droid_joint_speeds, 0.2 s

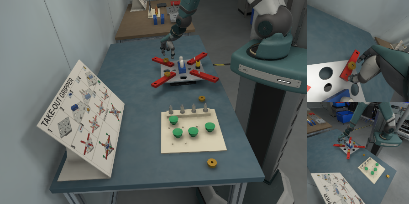R joints 93 34 120 -12 0, 46 -521 118, 0 0 -100, -6 -100 0, 35, tips 15 12 124, 13 79 125, 7 44 74. Torso joints 708. Base. Camera 860 272 642, -52 -62 -59, -71 70 -11

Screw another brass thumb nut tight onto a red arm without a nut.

[0.01, -0.25, 0.05, 0.20, -0.01, 0.61, 0.000, 0.000, 0.000, 0.010, 0.014, 0.003, 0.000, 0.000, 0.000, -0.001, 0.001, 0.000, 0.00]
